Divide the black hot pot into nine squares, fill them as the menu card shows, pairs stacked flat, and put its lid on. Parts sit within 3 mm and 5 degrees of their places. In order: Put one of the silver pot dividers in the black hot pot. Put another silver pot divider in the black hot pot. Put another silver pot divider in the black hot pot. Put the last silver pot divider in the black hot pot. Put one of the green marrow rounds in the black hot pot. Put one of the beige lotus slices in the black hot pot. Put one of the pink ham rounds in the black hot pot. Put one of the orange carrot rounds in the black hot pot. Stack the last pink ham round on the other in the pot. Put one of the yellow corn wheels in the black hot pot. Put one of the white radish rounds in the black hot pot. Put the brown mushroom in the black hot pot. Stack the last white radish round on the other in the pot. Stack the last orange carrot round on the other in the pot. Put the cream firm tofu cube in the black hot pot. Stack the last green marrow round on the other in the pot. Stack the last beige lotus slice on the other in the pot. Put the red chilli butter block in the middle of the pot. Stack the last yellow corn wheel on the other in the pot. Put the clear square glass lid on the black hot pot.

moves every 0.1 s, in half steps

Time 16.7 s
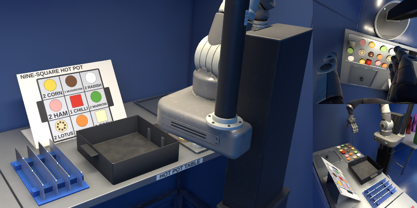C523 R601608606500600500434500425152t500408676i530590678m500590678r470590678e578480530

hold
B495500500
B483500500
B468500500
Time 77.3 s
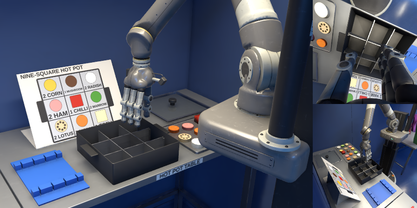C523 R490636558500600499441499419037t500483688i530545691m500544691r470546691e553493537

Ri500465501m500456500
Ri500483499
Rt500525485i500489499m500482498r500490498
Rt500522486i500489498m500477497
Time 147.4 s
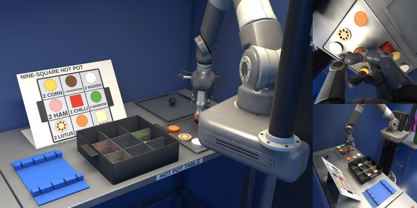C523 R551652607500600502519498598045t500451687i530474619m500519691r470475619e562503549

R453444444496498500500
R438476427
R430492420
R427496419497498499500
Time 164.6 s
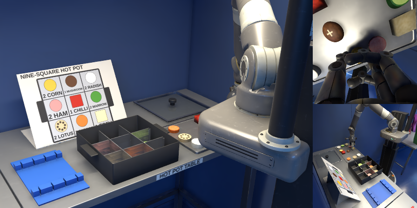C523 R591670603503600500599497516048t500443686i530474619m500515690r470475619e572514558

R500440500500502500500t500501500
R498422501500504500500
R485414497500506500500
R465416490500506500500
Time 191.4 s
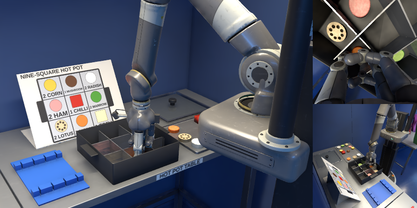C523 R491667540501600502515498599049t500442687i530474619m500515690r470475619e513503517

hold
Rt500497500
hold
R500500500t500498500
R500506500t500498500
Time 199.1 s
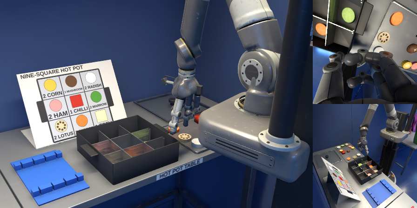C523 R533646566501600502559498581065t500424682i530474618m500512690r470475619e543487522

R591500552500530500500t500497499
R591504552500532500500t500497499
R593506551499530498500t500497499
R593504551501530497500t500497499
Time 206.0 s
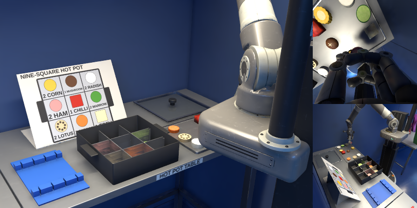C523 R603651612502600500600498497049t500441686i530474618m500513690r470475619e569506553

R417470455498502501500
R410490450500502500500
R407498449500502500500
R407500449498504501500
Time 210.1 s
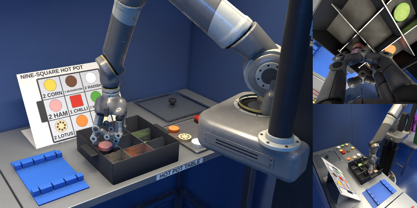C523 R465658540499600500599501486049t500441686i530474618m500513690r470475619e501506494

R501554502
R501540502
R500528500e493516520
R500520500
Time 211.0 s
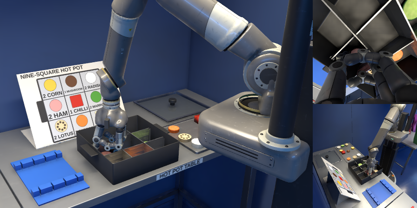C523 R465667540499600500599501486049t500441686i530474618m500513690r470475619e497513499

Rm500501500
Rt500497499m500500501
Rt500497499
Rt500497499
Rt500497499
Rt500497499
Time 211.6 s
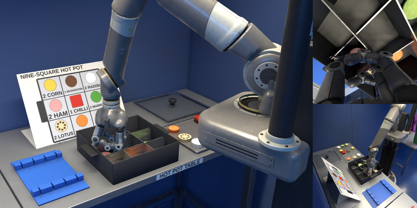C523 R465667540499600500599501486053t500437685i530474618m500513690r470475619e497513499

R500500500t500497499
hold
Rt500497499
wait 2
R501490502
R501476502t500498499
R503454501t500498499
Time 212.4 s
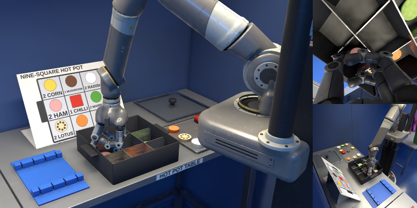C523 R465664540498600500599502486055t500435684i530474618m500513690r470475619e498511498

R504436500499498498500t500497499
R510418506499496498500
R525416511499494498500t500497499
R558446525499492498500t500497499
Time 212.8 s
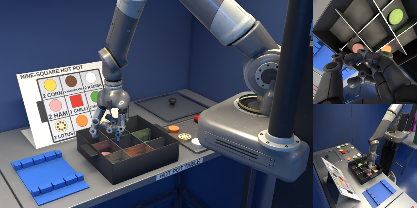C523 R468648541499600500599501489057t500432683i530474618m500513690r470475619e506500493

R586480539499492498500t500497499
R598500544499492498500t500497499
R598504544499490498500t500497499
R598502544500490500500t500497499
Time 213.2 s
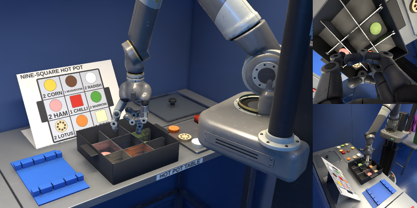C523 R488646550499600500600501496060t500429682i530474618m500513690r470475619e515495502

R598500544500492500500t500497499
R596498545501492497500t500497499
R595498547501492497500t500497499
R596500545499492498500t500497499
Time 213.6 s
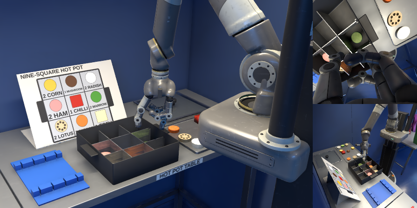C523 R509645560500600500600500502064t500426681i530474618m500513690r470475619e525491512

R598502544500492500500t500497499
R599502545502490499500t500497499e554494548
R600502543501490497500t500497499
R598502544499492498500t500497499
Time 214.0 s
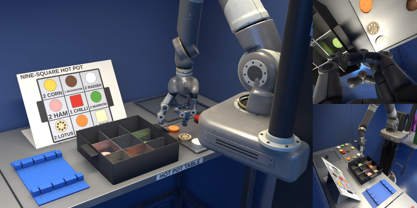C523 R528646568500600500600500509066t500423680i530474618m500513690r470475619e536490522

R597502542500492500500t500497499
R600504543502492499500t500497499
R601504542502492499500t500497499
R599504541499492498500t500497499
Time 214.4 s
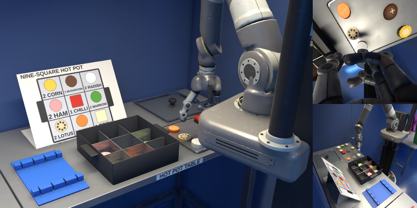C523 R553647579500600500599500516070t500420679i530474618m500513690r470475619e548491531

R599502541499492498500t500497499
R600500543502490499500t500497499
R599498541502490499500t500497499
R600500543502492499500t500497499
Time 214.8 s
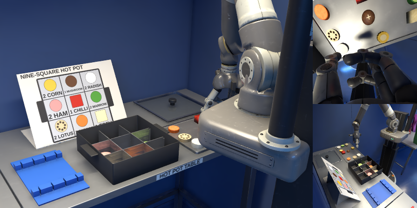C523 R575647587500600500597500523072t500417678i530474618m500513690r470475619e560493538

R597506546500492500500t500497499
R591526543499490498500t500497499
R576544537501490497500t500497499
R545550523502492499500t500497499
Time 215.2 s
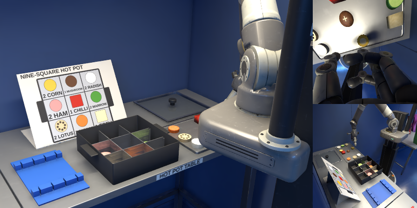C523 R594652597501600499595499530075t500414677i530474618m500513690r470475619e572500548

R519544510502496499500t500497499
R503526501502498499500t500497499
Rt500497499
Rt500497499
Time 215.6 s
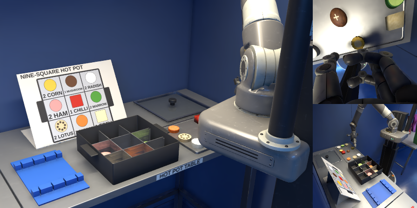C523 R597659598501600500595499532078t500411676i530474618m500513690r470475619e574505552

Rt500497499
Rt500499499
R500500500t500499499
Rt500502501
Rt500502501
hold
Rt500502501
Rt500502501
Rt500502501
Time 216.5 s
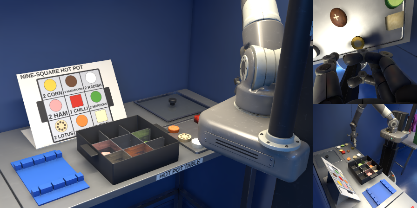C523 R597658598501600500595499532077t500412676i530474618m500513690r470475619e574505552

Rt500502501
Rt500502501
Rt500502501
Rt500502501
Rt500502501
R499502503t500505502
R496510509t500505502
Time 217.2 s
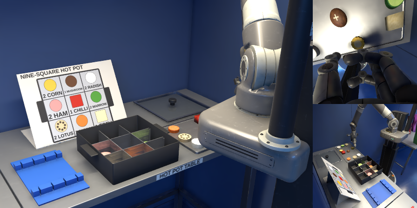C523 R597659598501600500595499532073t500417679i530474618m500513690r470475619e574505552

R494520517t500505502
R490530526t500505502
R488538527t500505502
R490534519t500505502
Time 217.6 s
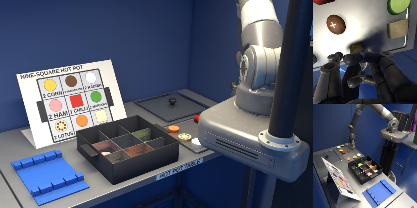C523 R595666604501600500595499532067t500422681i530474618m500513690r470475619e573511557

R496526509t500505502
R499520503t500505502
R501518502t500505502
R500512500t500506501
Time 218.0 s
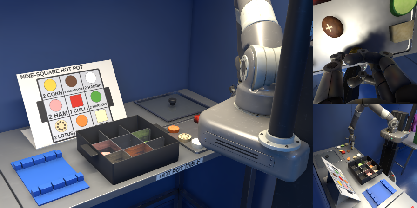C523 R594671605501600500595499532062t500428683i530474618m500513690r470475619e573515560

Rt500506501
Rt500506501
Rt500505501
Rt500504501
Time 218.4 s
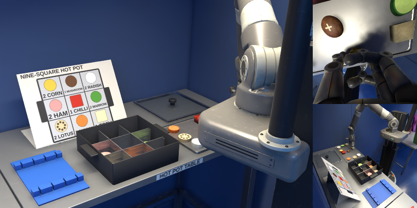C523 R594671604501600500595499532056t500433684i530474618m500513690r470475619e574515560

R502500499t500504501
Rt500504501
Rt500504501
Rt500504501
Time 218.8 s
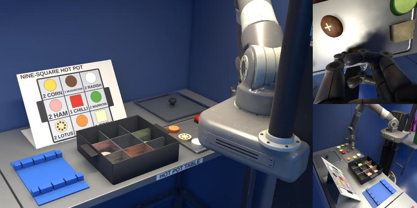C523 R595671604501600500595499532052t500438685i530474618m500513690r470475619e574515560

Rt500504501
Rt500504501
Rt500504501
Rt500504501
Rt500504501
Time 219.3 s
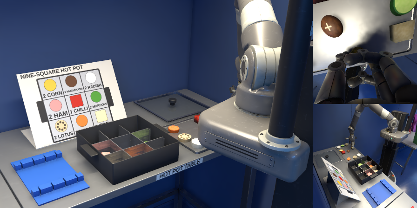C523 R595671604501600500595499532048t500442686i530474618m500514690r470475619e574515560

Rt500504501
hold
Rm500499500
Rm500498500
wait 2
R499490498
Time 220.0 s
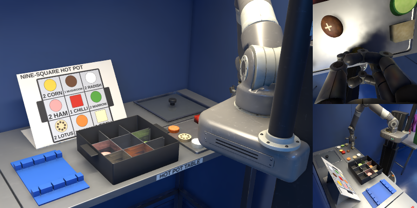C523 R595671604501600500595499532047t500444687i530474618m500514690r470475619e574515560

R499478498
R500464500e504474482
R500456500e502470478
R502458499
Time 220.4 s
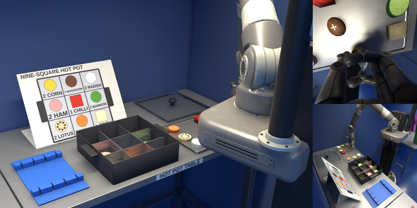C523 R595664604501600500595499532047t500444687i530474618m500515690r470475619e574510556

R500468500
R500484500
R500494500
hold
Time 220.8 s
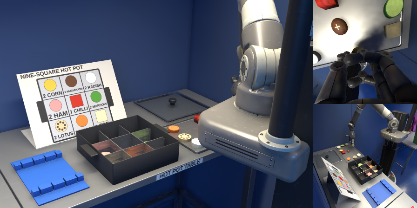C523 R595659604501600500595499532047t500444687i530474618m500515690r470475619e573507554

hold
R497480499
R495458498500504500500
R473436492500508500500
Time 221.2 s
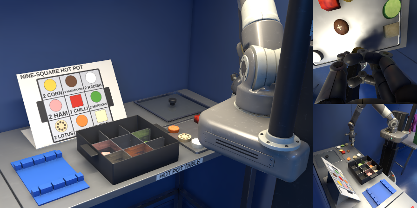C523 R594655604501600500595499531047t500444687i530474618m500515690r470475619e572504551

R447430484500510500500
R422452475500510500500
R406480468498510501500
R401496466497508499500
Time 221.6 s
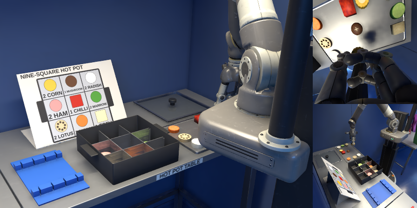C523 R579644599501600501597499524047t500444687i530474618m500515690r470475619e562496542

R399502467497508499500
R396502467500508500500
R397500468500508500500
R400498469498508501500
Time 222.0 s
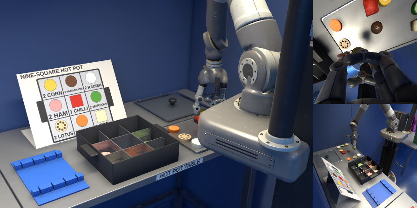C523 R556644592501600500598499518047t500444687i530474618m500515690r470475619e548494536

R399500467498508501500
R399502467501510502500
R399502467501510502500
R401500466498508501500
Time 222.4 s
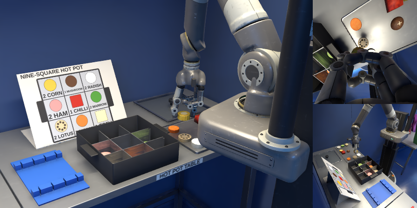C523 R534645585501600500599499510047t500444687i530474618m500515690r470475619e536494528

R400498465498508501500
R397498464500508500500
R396500467500508500500e455508465
R397500468501508502500
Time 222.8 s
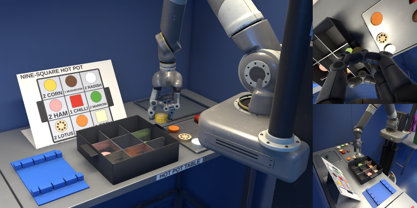C523 R511644577501600500600499504047t500444687i530474618m500515690r470475619e525496520

R400502469501508502500
R399500467498508501500
R399500467498508501500
R399500467501508502500
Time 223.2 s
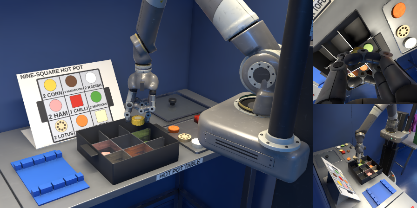C523 R489645570501600499600499498047t500444687i530474618m500515690r470475619e514500513

R399498467501508502500
R398498470500508500500
R398500470500508500500
R397500468499508503500
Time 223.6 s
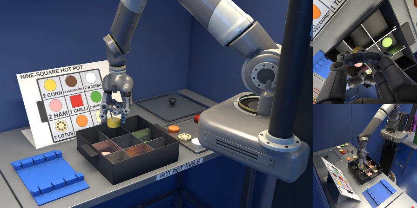C523 R469644565501600500600499492047t500444687i530474618m500515690r470475619e504506505

R403502467499508503500
R432514476501508502500
R464522488501506502500
R487516498
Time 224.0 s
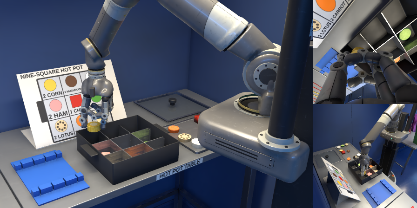C523 R450647558501600500599499485047t500444687i530474618m500515690r470475619e497513501

hold
hold
R500500500
R500500500500500500500
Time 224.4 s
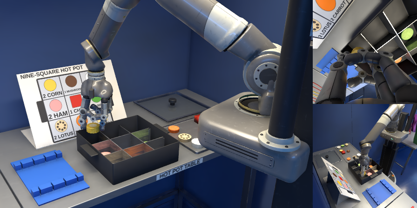C523 R450648558500600500599500485047t500444687i530474618m500515690r470475619e497514501

hold
hold
R500514500
R500530500
R502548499
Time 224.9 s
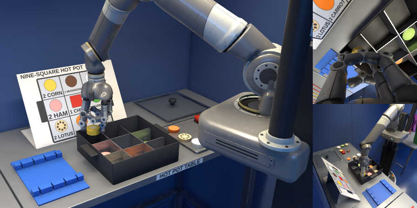C523 R450651558500600500599500485047t500444687i530474618m500515690r470475619e496516502

R501556497
R501560497
R499558498
R500546500
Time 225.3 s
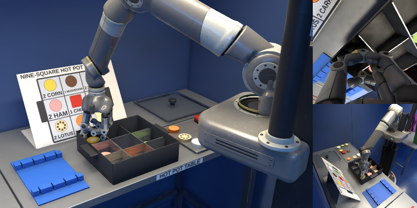C523 R450664558500600500599499485047t500444687i530474618m500515690r470475619e492524504

R501532502e493520513
R503522501e497512511
R502518499e497510506
Re499504503
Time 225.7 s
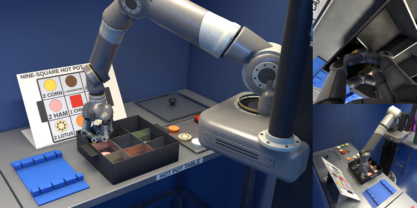C523 R450670558500600500599500485047t500444687i530474618m500515690r470475619e491527506

hold
hold
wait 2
Rt500496499m500499500
Rm500499500
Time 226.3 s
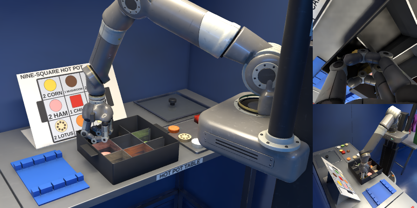C523 R450670558500600500599500485047t500444687i530474618m500515690r470475619e491527506

Rt500496499m500499500
Rt500496499m500499500
Rt500496499m500501500
Rt500496499m500501500
Rt500496499m500501500
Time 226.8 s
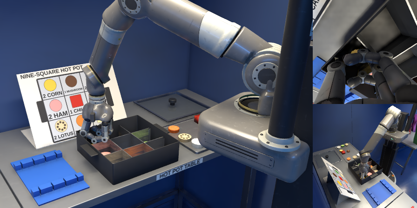C523 R450670558500600500599500485052t500439685i530474618m500514690r470475619e491527506

R500500500t500496499
Rt500496499
Rt500496499
Rt500496499
Rt500496499
Rt500498499
R502490499m500501500
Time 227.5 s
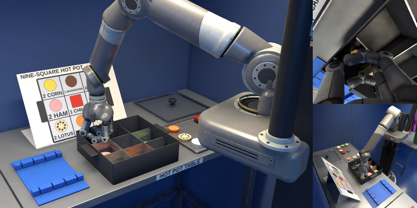C523 R450670558500600500599500485053t500437685i530474618m500513690r470475619e491527507

R502476499
R502454499
R501434502t500498499
R499414503501494497500t500498499
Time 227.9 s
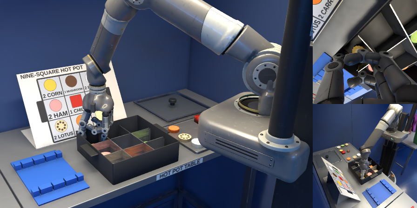C523 R451659558500600500599500486055t500436684i530474618m500514690r470475619e494521504

R504406507501488497500
R531428526499482498500t500497500
R564460549499476498500t500497500
R582486560499476498500t500497499
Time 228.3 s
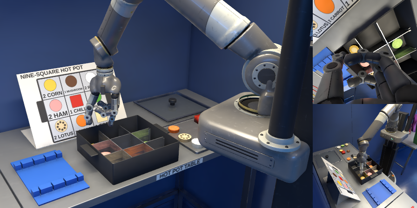C523 R460646565501600500600499501058t500433683i530474618m500514690r470475619e501510505

R584496560500476500500t500497499
R584500560500474500500t500497499
R585500562499474498500t500497499
R586502564499476498500t500497499e543490556
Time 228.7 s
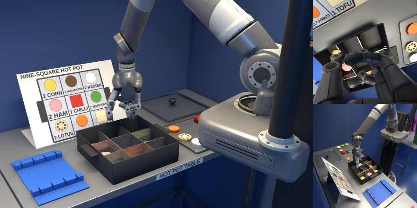C523 R479646579501600500598499520061t500430682i530474618m500514690r470475619e510506516

R586502564500476500500t500497499e547490556
R588500563502476499500t500497499e545492551
R588502558500476500500t500497499
R587500561500476500500t500497499
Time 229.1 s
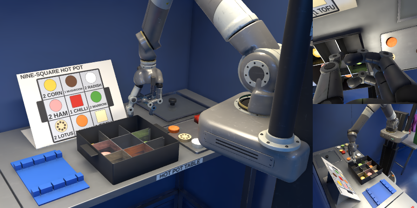C523 R498646592501600500592499538065t500427681i530474618m500514690r470475619e520504528

R588500563500476500500t500497499
R586498564502476499500t500497499
R585500565502476499500t500497499
R585500565499476498500t500497499
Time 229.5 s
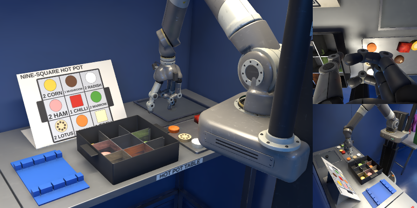C523 R517646606502600501583498555068t500423680i530474618m500514690r470475619e531505538

R585500565499476498500t500497499
R585498565502474499500t500497499
R585498562503474501500t500497499
R587500561500476500500t500497499
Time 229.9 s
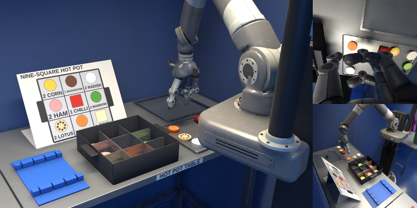C523 R536646620502600501571498570071t500421679i530474618m500514690r470475619e542508547

R585502562500476500500t500497499
R584502563502476499500t500497499
R584502560502476499500t500497499
R584502560503476501500t500497499
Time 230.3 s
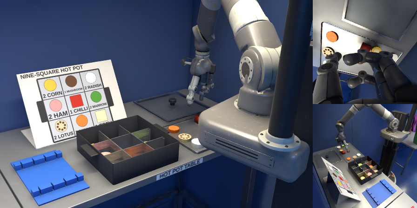C523 R555646634502600502556497583073t500418678i530474618m500514690r470475619e554513555

R586502559501476502500t500497499
R586504559500476500500t500497499
R586504559502476499500t500497499
R586502559502476499500t500497499
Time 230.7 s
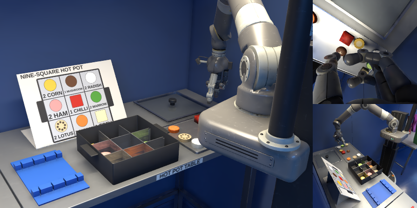C523 R574647647502600502540497592076t500415677i530474618m500514690r470475619e566521563

R587502561502476499500t500497499
R583514561503474501500t500497499
R571526557503474501500t500497499
R547536538502478499500t500497499
